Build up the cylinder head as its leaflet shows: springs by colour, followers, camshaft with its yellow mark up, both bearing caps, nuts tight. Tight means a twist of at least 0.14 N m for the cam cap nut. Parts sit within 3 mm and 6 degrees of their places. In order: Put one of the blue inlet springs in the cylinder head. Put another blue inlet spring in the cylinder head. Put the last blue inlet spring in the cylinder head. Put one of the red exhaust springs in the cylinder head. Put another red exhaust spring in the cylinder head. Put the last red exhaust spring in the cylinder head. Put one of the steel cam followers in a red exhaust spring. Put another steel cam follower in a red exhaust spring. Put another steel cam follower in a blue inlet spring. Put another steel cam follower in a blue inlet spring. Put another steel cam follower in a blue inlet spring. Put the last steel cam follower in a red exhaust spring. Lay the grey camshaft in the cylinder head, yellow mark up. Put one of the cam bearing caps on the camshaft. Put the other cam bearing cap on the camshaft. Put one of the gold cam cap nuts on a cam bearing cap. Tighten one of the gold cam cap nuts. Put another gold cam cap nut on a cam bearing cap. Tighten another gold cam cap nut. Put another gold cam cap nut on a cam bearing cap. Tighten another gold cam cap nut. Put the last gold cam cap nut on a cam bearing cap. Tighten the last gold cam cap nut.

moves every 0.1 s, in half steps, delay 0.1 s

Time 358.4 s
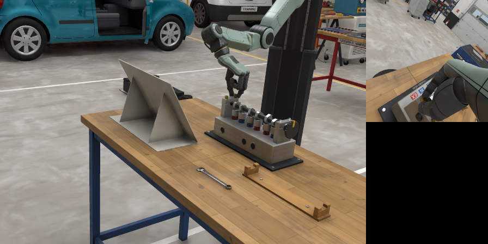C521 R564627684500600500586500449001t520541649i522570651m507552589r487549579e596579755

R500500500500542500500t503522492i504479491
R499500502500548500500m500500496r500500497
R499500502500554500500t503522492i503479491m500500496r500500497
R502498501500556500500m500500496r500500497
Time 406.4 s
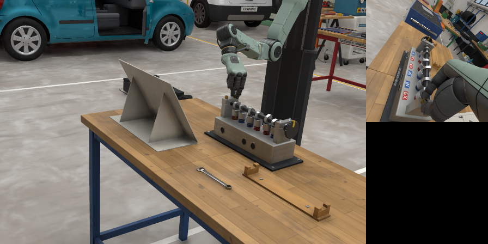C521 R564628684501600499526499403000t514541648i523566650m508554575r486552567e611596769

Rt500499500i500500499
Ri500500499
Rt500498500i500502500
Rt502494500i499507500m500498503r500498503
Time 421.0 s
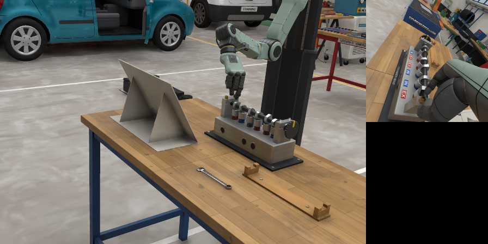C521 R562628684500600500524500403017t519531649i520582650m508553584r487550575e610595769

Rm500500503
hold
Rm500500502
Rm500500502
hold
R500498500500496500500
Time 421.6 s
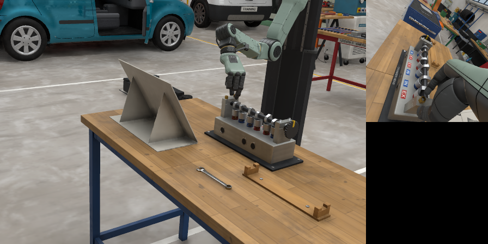C521 R562628684500600500524500403016t519531649i521581650m508553589r487548580e610595769

R498494499500492500500
R495490496500486500500
R492486493500480500500
R481490487500478500500
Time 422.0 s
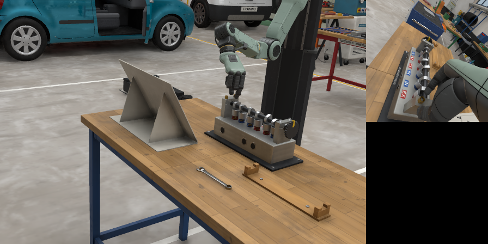C521 R562627684500600500530500405016t519531649i521581650m508553589r487548580e608594768

R473496482500476500500
R471498479500476500500
R473500482500480500500
R481504487500484500500
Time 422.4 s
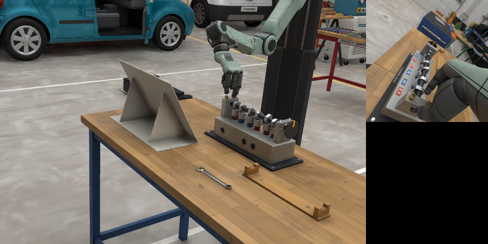C521 R557625680500600500547500412016t519531649i521581650m508553589r487548580e600586762

R489506490500488500500
R494510494500492500500
R497512497499496502500
R498508499499498502500
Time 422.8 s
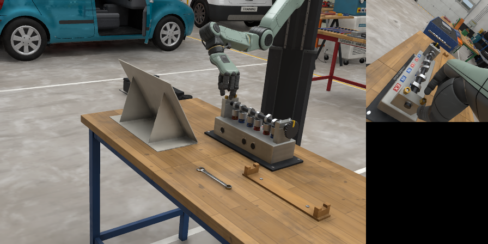C521 R554627678501600500555500417016t519531649i521581650m508553589r487548580e596580758

hold
R500498500500500500500
R500500500
hold
Rt500502500
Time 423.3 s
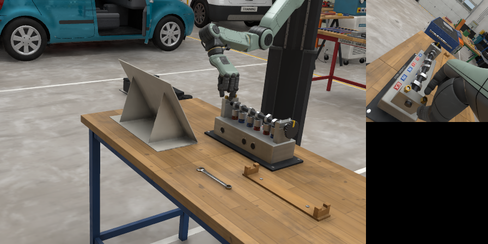C521 R553628678500600500556500417016t519531649i521581650m508553589r487548580e595580758

R501498498t500505500i500497500
hold
R503500499t500505500i500497500
Rt500504500i500496500
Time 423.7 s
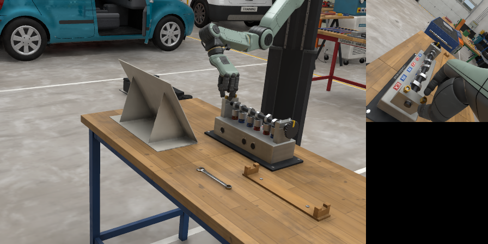C521 R553628677500600500556500417010t519536649i521579650m508553589r487548580e595580757

Rt500504500
Rt500504500i500496500
Rt500504500i500496500
Rt500499500i500496500
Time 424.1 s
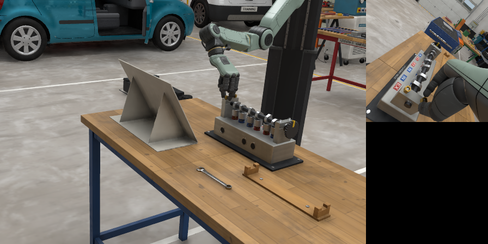C521 R553628677500600500556500417004t520540649i521574650m508553589r487548580e596580757

Ri501496500
R501500498i501496500
Ri500496500
Rt500502500i499500500
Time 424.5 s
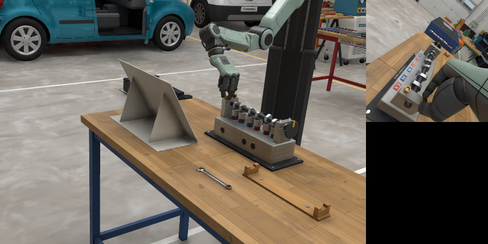C521 R554628677500600500556500417003t519539649i522570650m508553589r487548580e596580757

Rt501516495i502487495m500500498r500500498
Rt503531488i505473487m500499496r500500496
Rt505540481i508463480
Rt505538482m500500496r500500496
Rm500500496r500500497
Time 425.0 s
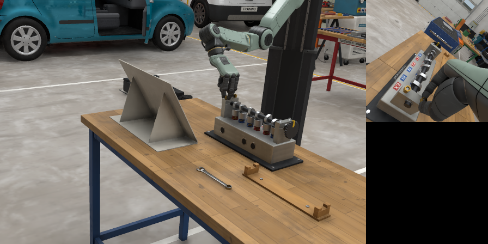C521 R553628677500600500556500417000t520542648i523568649m508552586r487548576e596580757

Rm500500496r500500497
Rm500500496r500501497
hold
Rm500500496r500501497
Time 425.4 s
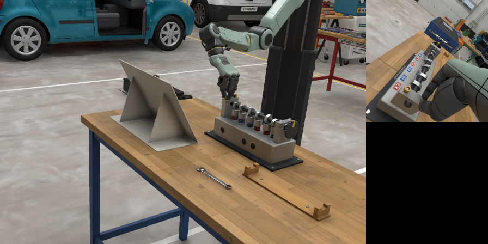C521 R553628677500600500556500417000t520542648i522567649m508552581r487549572e596580757

hold
Rm500501497r500501498
R500498500500508500500
R502498501500514500500m500501499r500502498
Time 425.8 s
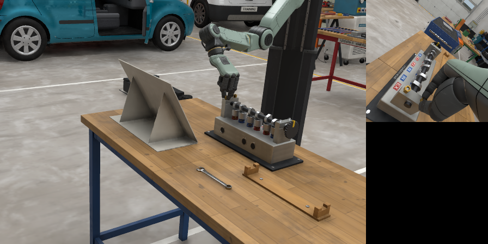C521 R553628677500600500556500417000t520542648i522567649m508553577r487550569e596580757

R502498501500518500500
R500498500500518500500
R500498500500518500500
R500498500500518500500
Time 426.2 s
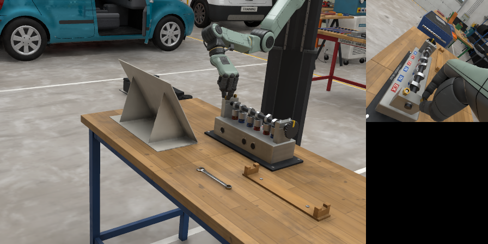C521 R553628677501600500545500411000t518543648i522567649m508554576r487552567e598584760

R500498500500518500500
R500498500500518500500
R500498500499518502500
R498498499499518502500t510538482
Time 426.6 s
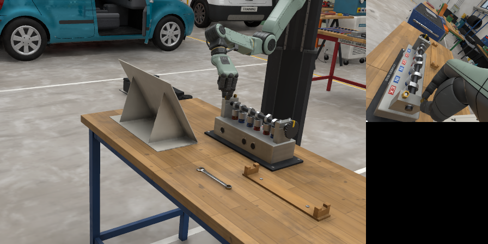C521 R554628677501600500532500405000t516543648i522567649m508554576r487552567e601587762

R498498499500518500500
R498498499500516500500
R498498499502510501500
Rt513538482i507465481
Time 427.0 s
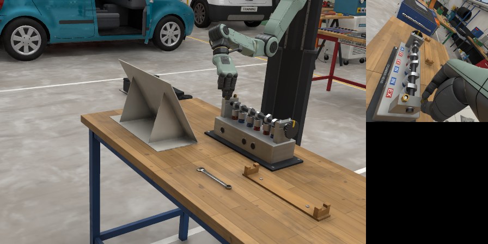C521 R554628677501600499520499402000t514543648i522567649m508554576r487552567e604590764

hold
hold
R498500499499504502500
R496500499499506502500t515538482
R496498499502506501500
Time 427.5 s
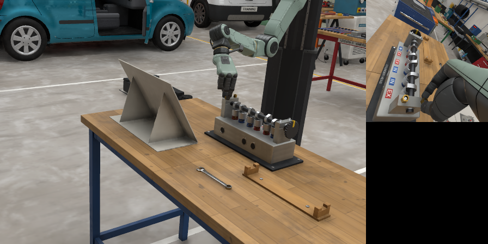C521 R554628677501600499517499402000t514543648i523567649m508554576r487552567e605590764

R494498498502506501500
R494498500501508503500
R494498500501508503500
R492498499501506503500t516539481i506466481
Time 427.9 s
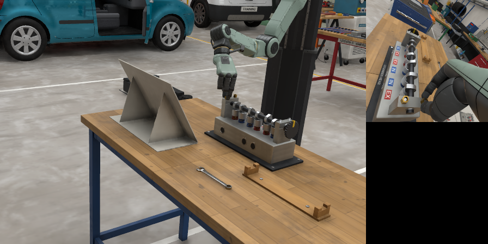C521 R554628677501600499513499401000t515543648i523567649m508554576r487552567e605591765

R492498499501506503500
R492498499501506503500
hold
Rt517539481
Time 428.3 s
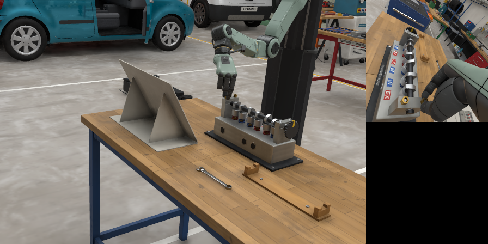C521 R554628677501600500510499401000t515543648i523567649m508554576r487552567e606591765

hold
Rt514530488i504473487
Rt505511497i501491496
Rt499500500i500501500
Rt500499500
hold
Rt500499500i500500499
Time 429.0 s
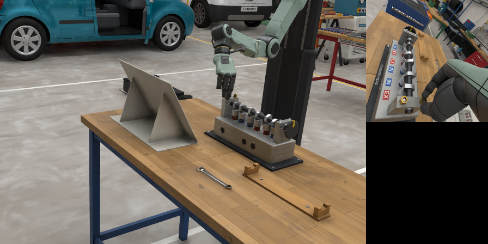C521 R553628677500600500509500400001t515541648i523569650m508554576r487552567e606591765

Rt500497500i500502500
Rt501493500i499507500m500499504r500499503
Rt503491500i497512500m500499508r500499506
Rt503493500i497509500m500498509r500499506
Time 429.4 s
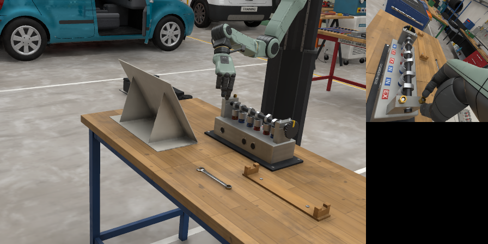C521 R552628677500600500509500400006t515538648i523572650m508553577r487551568e606591765

Rt503497500i498504500m499500507r500499507
Rm499500505r500499506
R500500500m500500503r500498505
Rt501500501m500500502
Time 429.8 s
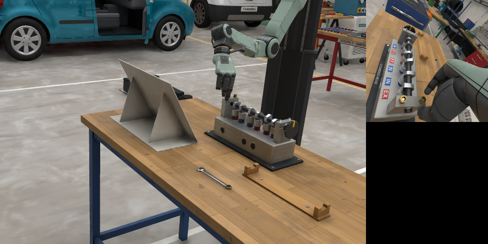C521 R552628677500600500509500400016t519532648i520581650m508552587r487550577e606591765

hold
Rm500501501
hold
R500498500t500499500i500501500
R500488500
R499476502
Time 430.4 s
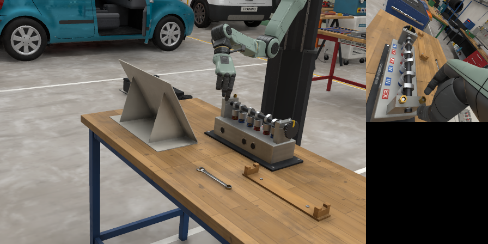C521 R552628677500600500509500400016t519531649i520581650m508552589r487548579e606591765

R492470512498498499500
R480472527
R464484547501496498500
R453498562501494498500
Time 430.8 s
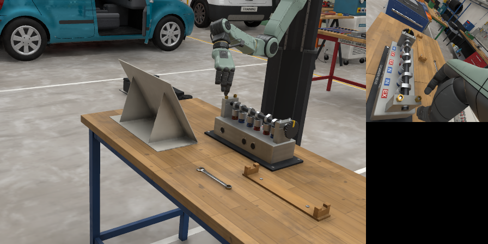C521 R550622680500600499510499400018t519531649i520582650m508553590r487548579e604590765

R445508572501494498500
R444512575500492500500
R444516574500492500500
R444522574502494501500
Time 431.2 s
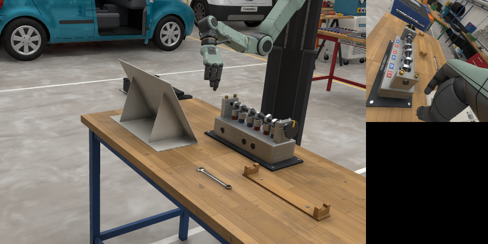C521 R539623695501600499515499401018t519531649i520582650m508553590r487548579e598590772

R443526571502494501500
R443528571500494500500
R443528571500494500500
R443528571502494501500
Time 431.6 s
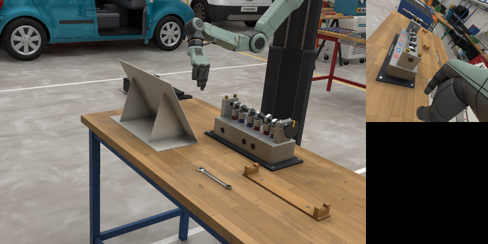C521 R526628711501600499520499402018t519531649i520582650m508553590r487548579e591588778

R445528572502494501500
R447530570500494500500
R446532568500494500500
R447532566502494501500
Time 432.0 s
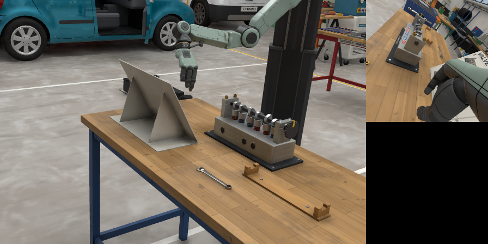C521 R514635727501600499525499403018t519531649i520582650m508553590r487548579e583583784

R451526561502494501500
R459522551
R470516538501498503500
R480510527501498503500
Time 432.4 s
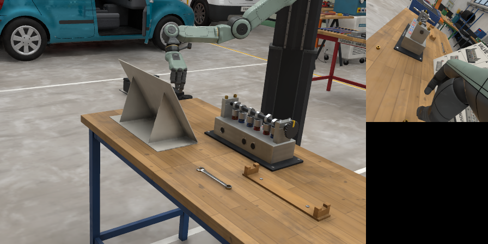C521 R504641740502600499529499404018t519531649i520582650m508553590r487548579e572573788

hold
R497500503
R500500500
hold
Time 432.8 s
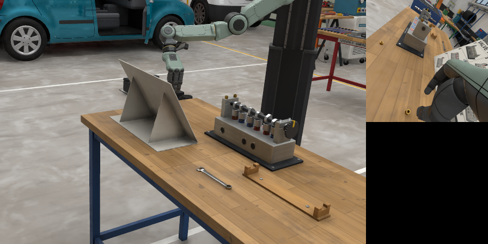C521 R501643744501600500530499404018t519531649i520582650m508553590r487548579e570570790

hold
R500508500e500508500
R500522500e500522500
R500538500e500534500
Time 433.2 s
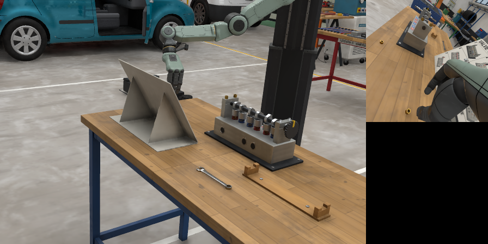C521 R501644744501600500530500404018t519531649i520582650m508553590r487548579e570570790

R500548500e498538499
R500550500e496538499
R500546500e498538499
R500538500e500540500
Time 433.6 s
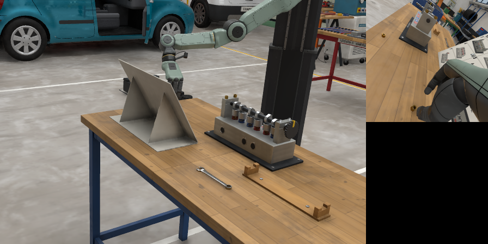C521 R501655744501600500530500404018t519531649i520582650m508553590r487548579e569578790

R502536501e502542501
R502538501e502540501
R500536500e500538500
R500532500e500540500
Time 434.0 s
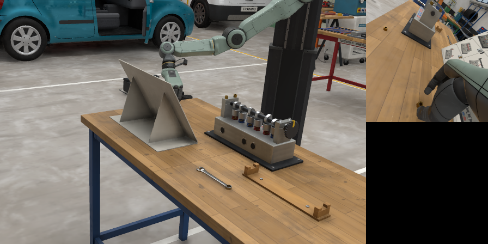C521 R501663744501600500530500404018t519531649i520582650m508553590r487548579e569587790

R500524500e504542501
Re502526501
hold
hold
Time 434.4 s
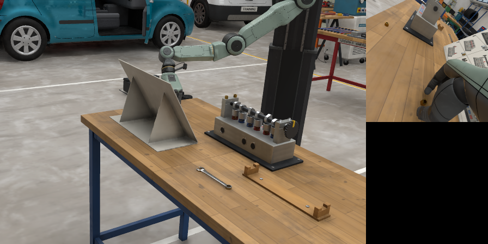C521 R501667744501600500530500404018t519531649i520582650m508553590r487548579e570595790

hold
hold
R496504499t500503500i499499500
R494508500t500506500i500496500
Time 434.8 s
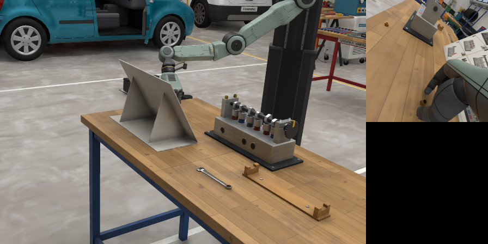C521 R501667744501600500530500404018t519531649i520582650m508553590r487548579e570594790

R496508501
R498506499t500505500i500496500
Rt500505500i500496500
Rt500505499i501496500
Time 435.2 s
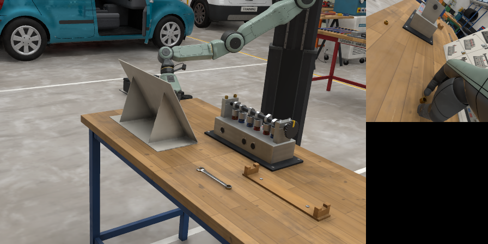C521 R500668744501600500529500404010t520536649i520578650m508553590r487548579e568592789

Rt500506499i501495500
Rt500505500i501496500
Ri500496500
Rt500503500i500495500
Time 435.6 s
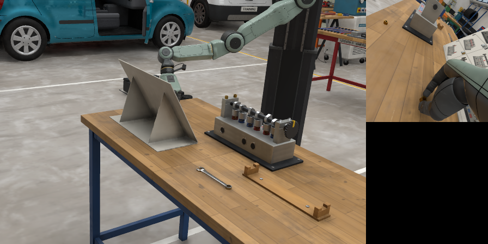C521 R500668744501600500530500404002t520542649i521574650m508553590r487548579e568592789

Rt500505500i501495500
Rt500504499i501496499
Rt501509497i502490497m500500497r500501497
Rt501514494i502485494m500499496r500500496
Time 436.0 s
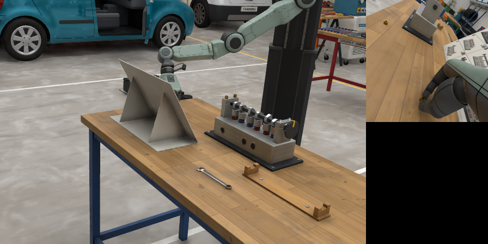C521 R500668744501600500530499404000t520544649i521572651m508553589r487548579e568592789

Rt501515494i502485494m500500496
Rt501515495i502484494m500500496r500500497
Rt502515495m500500496r500500497
R501494503m500500496r500500497
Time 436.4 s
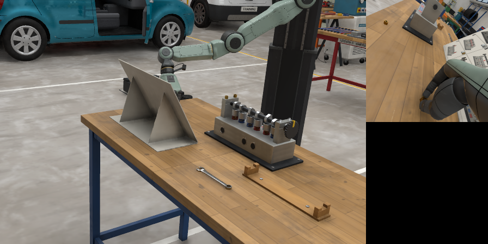C521 R500668744501600500530499404000t519545648i521571650m508553584r487549574e568592789

R501486503m500500496r500501497
R500480500m500500496r500501497
R501478498
R502476494m500501497r500501497
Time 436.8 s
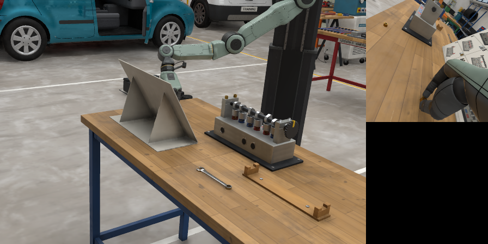C521 R500665744501600500530500404000t519545648i521571650m508553579r487549571e569593790

R505474493
R508462488
R513446481t503515495m500501499r500502499
R520434469
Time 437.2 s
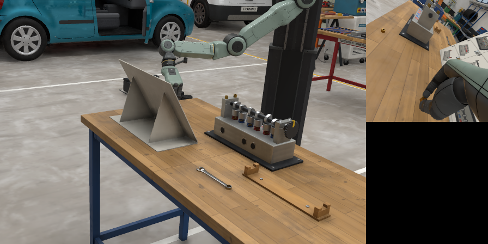C521 R501658742500600500529500404000t519545648i521571650m508554577r487550568e571596789

R531430456
R540436442500502500500
R547448432501504498500
R549456428501504498500
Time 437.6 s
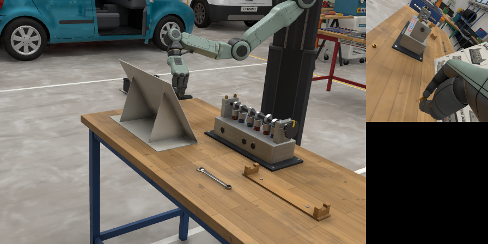C521 R508643731500600500528500404000t519545648i521571650m508555576r487552567e575600785

R547462428500504500500
R549464428498506499500
R549462426499506497500
R551464427501504498500
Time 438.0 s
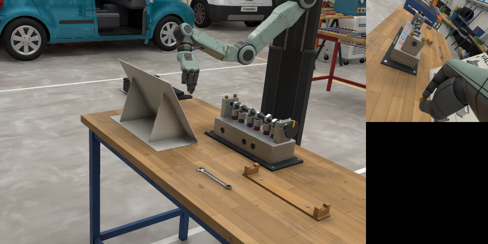C521 R519634715500600500524500403000t519545648i521571650m508555576r487552567e581603778

R551466429500504500500
R553468430498504499500
R553468430498504499500
R555470428
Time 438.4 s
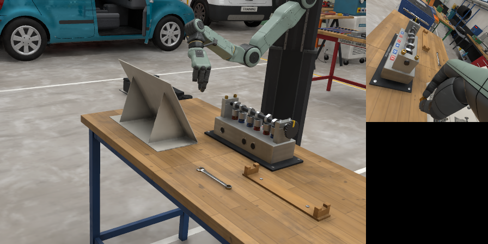C521 R530627699500600500521500402000t519545648i521571650m508555576r487552567e586604770

R560474428
R563482429500496500500
R567488430500494500500
R568492433498494499500
